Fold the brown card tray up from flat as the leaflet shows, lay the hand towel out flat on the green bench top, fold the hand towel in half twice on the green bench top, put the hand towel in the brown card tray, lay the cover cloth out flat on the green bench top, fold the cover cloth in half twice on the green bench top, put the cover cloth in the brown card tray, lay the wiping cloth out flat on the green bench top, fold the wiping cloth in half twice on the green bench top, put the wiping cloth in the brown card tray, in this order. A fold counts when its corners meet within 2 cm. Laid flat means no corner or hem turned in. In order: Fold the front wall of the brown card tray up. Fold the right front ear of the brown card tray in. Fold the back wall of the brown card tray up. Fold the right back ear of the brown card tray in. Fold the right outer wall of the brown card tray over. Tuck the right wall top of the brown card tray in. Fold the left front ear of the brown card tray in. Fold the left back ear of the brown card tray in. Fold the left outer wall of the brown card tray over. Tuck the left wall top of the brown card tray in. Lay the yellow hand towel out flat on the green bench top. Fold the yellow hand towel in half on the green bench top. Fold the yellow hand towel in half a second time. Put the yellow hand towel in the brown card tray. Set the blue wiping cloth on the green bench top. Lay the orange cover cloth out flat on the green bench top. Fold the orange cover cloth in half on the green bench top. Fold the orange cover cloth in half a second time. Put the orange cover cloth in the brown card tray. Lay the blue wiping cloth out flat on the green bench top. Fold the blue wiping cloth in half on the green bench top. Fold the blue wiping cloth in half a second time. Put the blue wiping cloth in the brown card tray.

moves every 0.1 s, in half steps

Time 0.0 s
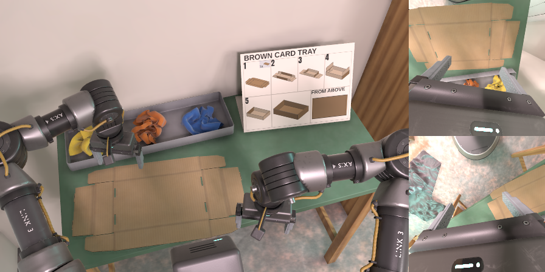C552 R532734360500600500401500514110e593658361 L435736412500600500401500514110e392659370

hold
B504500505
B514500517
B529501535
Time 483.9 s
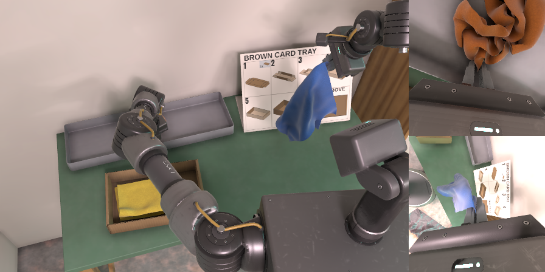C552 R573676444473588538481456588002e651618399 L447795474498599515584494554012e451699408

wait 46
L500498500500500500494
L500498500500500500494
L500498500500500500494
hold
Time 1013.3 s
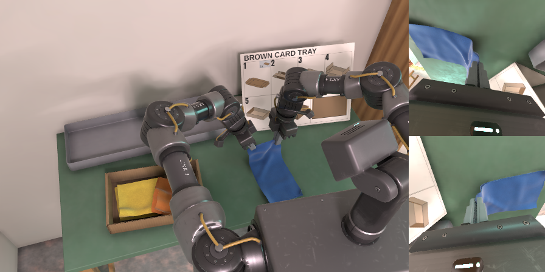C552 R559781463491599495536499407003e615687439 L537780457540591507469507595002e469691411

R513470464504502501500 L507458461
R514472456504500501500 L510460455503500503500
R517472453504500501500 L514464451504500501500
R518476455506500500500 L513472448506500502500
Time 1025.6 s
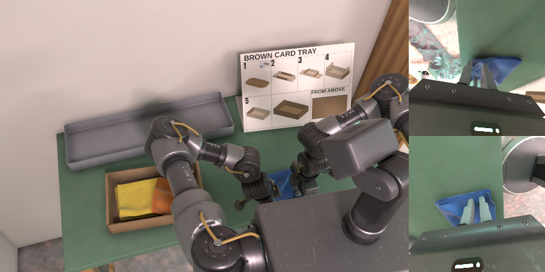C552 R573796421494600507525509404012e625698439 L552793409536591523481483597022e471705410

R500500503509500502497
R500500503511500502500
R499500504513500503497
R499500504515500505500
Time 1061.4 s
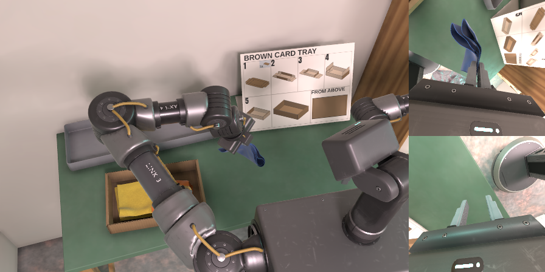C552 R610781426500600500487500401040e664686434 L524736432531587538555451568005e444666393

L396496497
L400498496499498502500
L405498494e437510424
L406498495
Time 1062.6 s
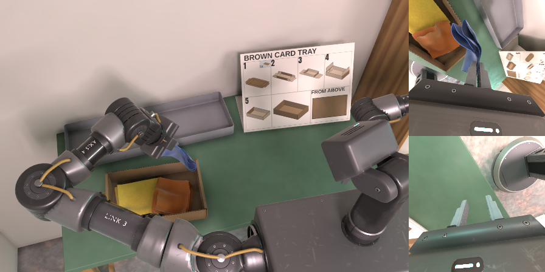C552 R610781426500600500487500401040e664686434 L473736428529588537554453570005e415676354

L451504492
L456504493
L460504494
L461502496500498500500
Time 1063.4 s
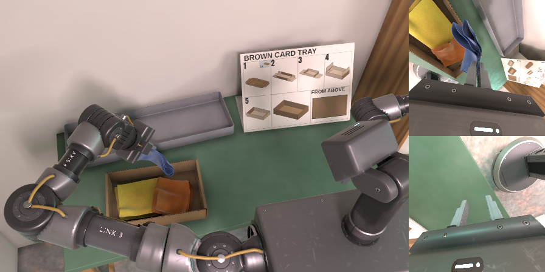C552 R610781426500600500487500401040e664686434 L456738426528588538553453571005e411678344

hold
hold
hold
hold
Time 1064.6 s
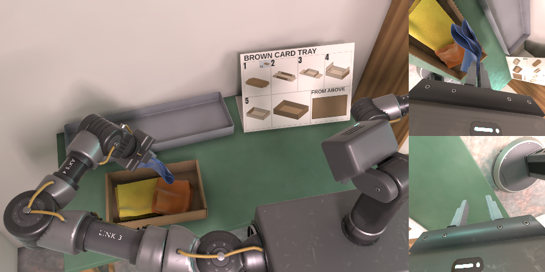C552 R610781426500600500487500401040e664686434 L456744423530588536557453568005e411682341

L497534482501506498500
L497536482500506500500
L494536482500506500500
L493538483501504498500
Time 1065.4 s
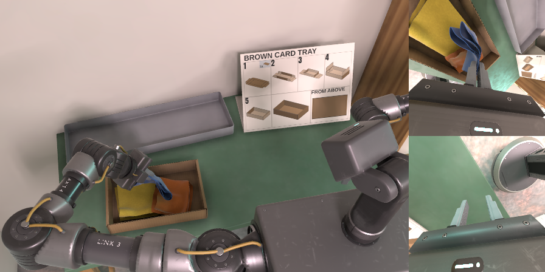C552 R610781426500600500487500401040e664686434 L453760415534587535560451563005e409688334

L478532486
L478528486500502500500
L478524489
L481520489
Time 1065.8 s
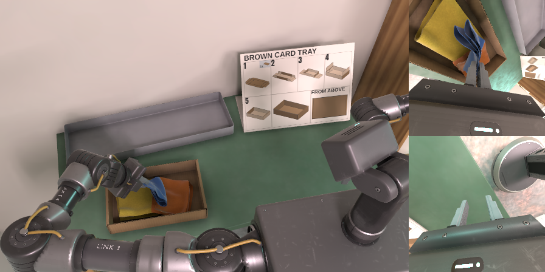C552 R610781426500600500487500401040e664686434 L449765413534587535561451562005e409690330

L484518491
L485516493
L487512494
L487512494
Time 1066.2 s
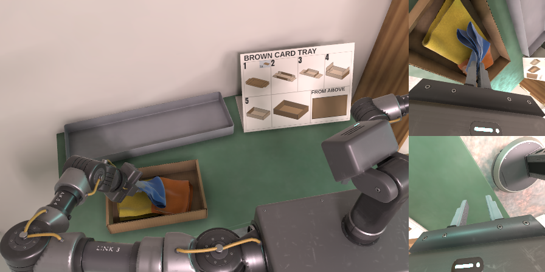C552 R610781426500600500487500401040e664686434 L445769411534587535561451562005e409691328

hold
hold
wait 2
L498504499
L495510496
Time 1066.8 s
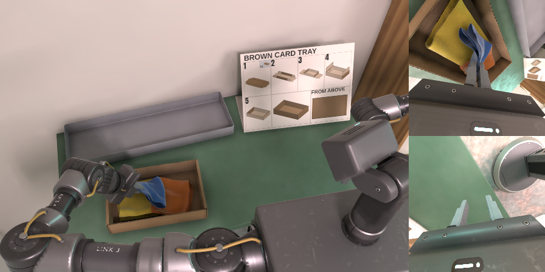C552 R610781426500600500487500401040e664686434 L444770411534587535561451562005e409691328

L494516492
L492518491500498500500
L491520489
L491522489500498500500
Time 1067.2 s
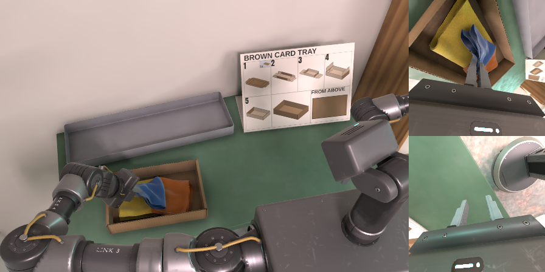C552 R610781426500600500487500401040e664686434 L442774409534587536561451562005e409692327

L491522489500498500500
L491522492500496500500
L492518493
L494512495
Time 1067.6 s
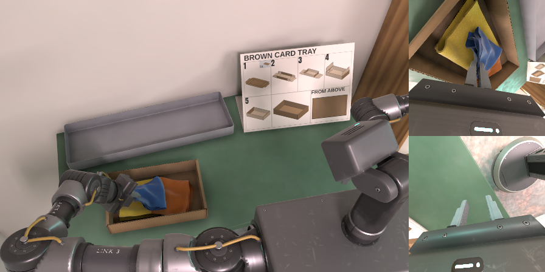C552 R610781426500600500487500401040e664686434 L440778407533587536559451564005e409693326

hold
hold
hold
hold
L504496501499500502500e499492507
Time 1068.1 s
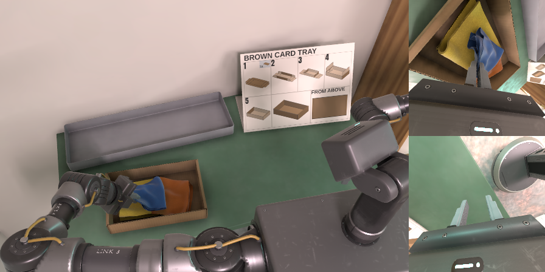C552 R610781426500600500487500401040e664686434 L440779407533587536559451564005e409693325

L507490504497500503500
L509486505496502505500
L510486504495502506500
L513484506492502506500
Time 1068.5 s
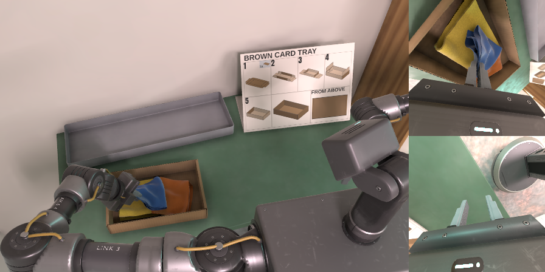C552 R610781426500600500487500401040e664686434 L442776408531589533562455565005e409691328

L516480509491502508500
L519478511491502511500
L521476513491502511500
L522474514488502511500
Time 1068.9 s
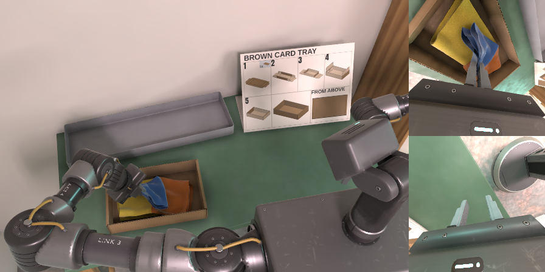C552 R610781426500600500487500401040e664686434 L446772410525593527565463566005e409690335

L521472516487502512500
L522470517485502514500
L522470517484502515500e518468571
L522470517484500515500
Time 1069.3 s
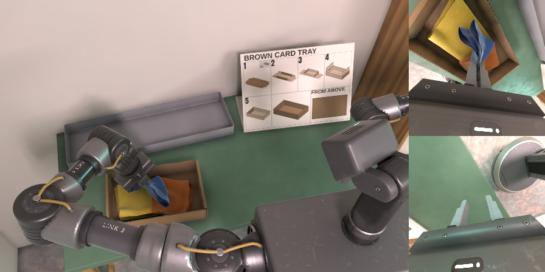C552 R610781426500600500487500401040e664686434 L450766413516597517569477569005e412685347

L521468521483500517500
L523470523484500515500e534460580
L520474523484500515500
L518476521484500515500e540450572
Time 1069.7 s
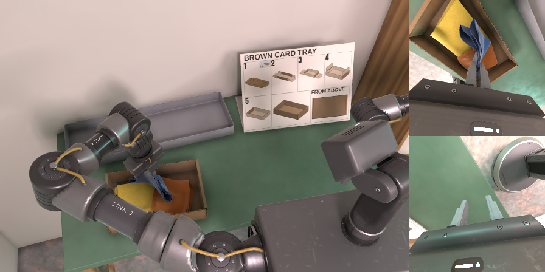C552 R610781426500600500487500401040e664686434 L454760418506600506570492571005e418678362

L518478519485500514500e543448566
L514480517487500512500
L512486513489500512500e537466548
L511488512491500511500
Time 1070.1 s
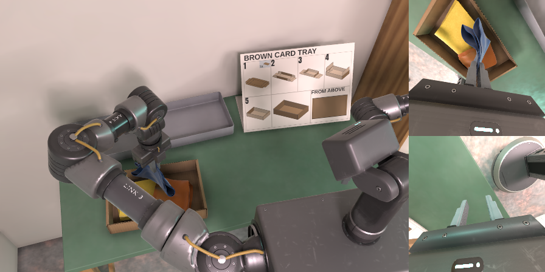C552 R610781426500600500487500401040e664686434 L457757421497600498570504571005e426669374

L511488512492500509500e535468536
L509492511492500506500
L509492511495500506500e530476526
L506494505496500505500
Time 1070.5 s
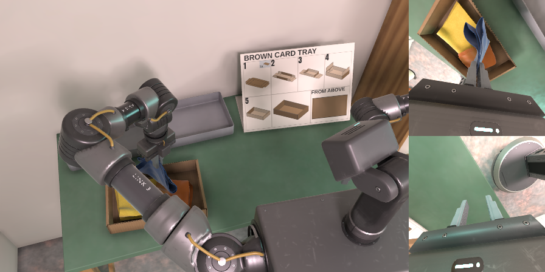C552 R610781426500600500487500401040e664686434 L459755423493600493570510571005e433664381

hold
hold
hold
hold
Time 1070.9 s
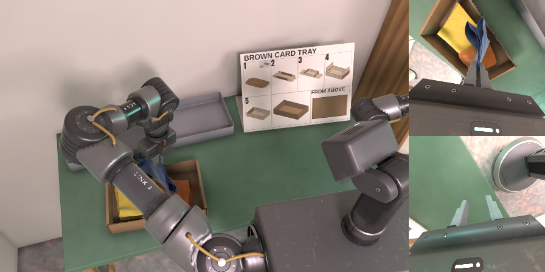C552 R610781426500600500487500401040e664686434 L459755423492599493570511570005e434663382

hold
hold
hold
hold
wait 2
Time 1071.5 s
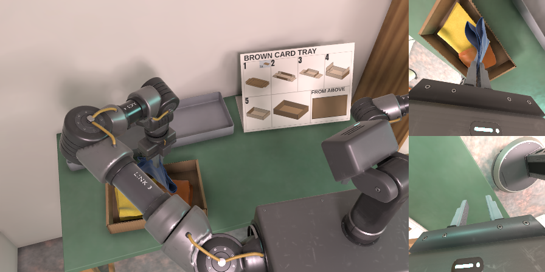C552 R610781426500600500487500401040e664686434 L459755423492599493570511570005e434663382

hold
L497504497500502500500
L494508495
L490512494500504500500
L488514495500504500500
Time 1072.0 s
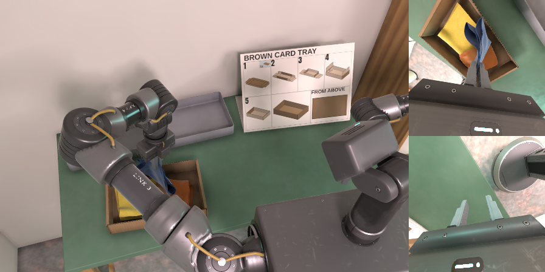C552 R610781426500600500487500401040e664686434 L458757422492599493572511569005e433664381

L485518493500506500500
L485522490500508500500
L485526487500510500500
L482526487500510500500
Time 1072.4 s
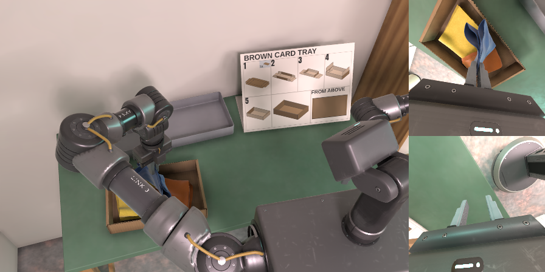C552 R610781426500600500487500401040e664686434 L455761420491599493575511565005e431667380

L481526486500510500500
L482526484500510500500
L483526486501510498500
L485524487501510498500
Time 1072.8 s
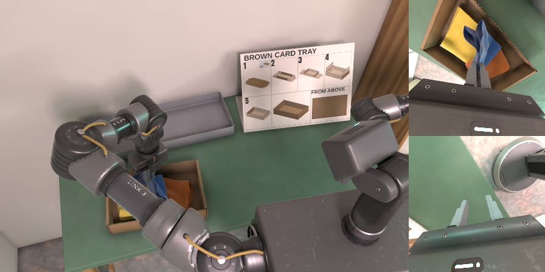C552 R610781426500600500487500401040e664686434 L451767418492599494580510559005e428670377

L485520490501510498500
L488516489501508498500
L491512492501506498500
L494510495
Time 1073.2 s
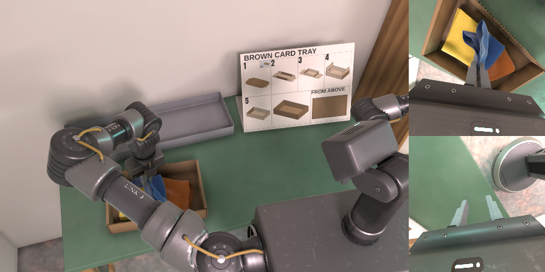C552 R610781426500600500487500401040e664686434 L449770416492600495583509555005e425672374

L497506497500504500500
L498502499
hold
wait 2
L497504500
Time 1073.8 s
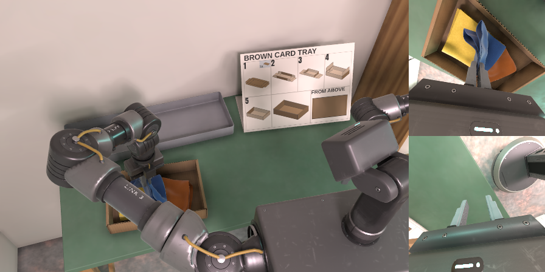C552 R610781426500600500487500401040e664686434 L448770416492600495584509554005e425673374

L493508499
L491512498501500498500
L490512496503500497500
L490514494503500497500
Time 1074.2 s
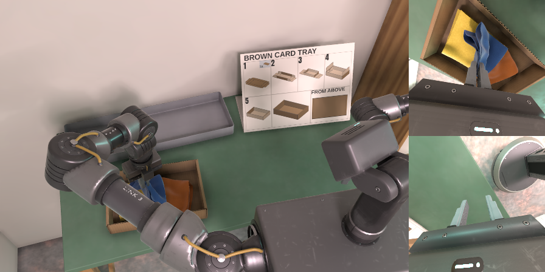C552 R610781426500600500487500401040e664686434 L446773415494600496584508554005e424674372

L488514492504498495500
L489516488507496492500
L491518486508494488500
L490518481510492485500e469530447
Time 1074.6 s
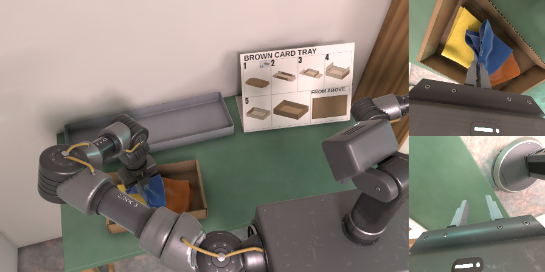C552 R610781426500600500487500401040e664686434 L444776413500600500582500557005e420677367

L490518481512490484500
L489518480512490484500
L492518482512492484500
L493514486513492485500
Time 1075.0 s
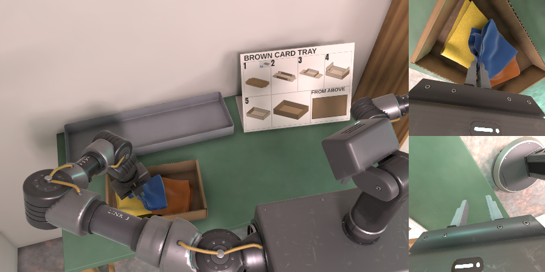C552 R610781426500600500487500401040e664686434 L442780409511599509578486562005e414683355

L495512488512492486500
L494510489511492488500
L495508490509494489500
L497508492508496491500
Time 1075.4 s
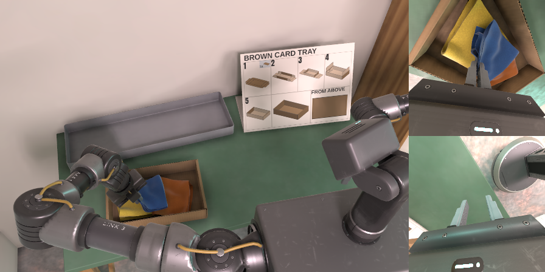C552 R610781426500600500487500401040e664686434 L441782407518597516573476564005e411686345

L498506493505496494500
hold
L500500500501498498500
L502500501501500498500
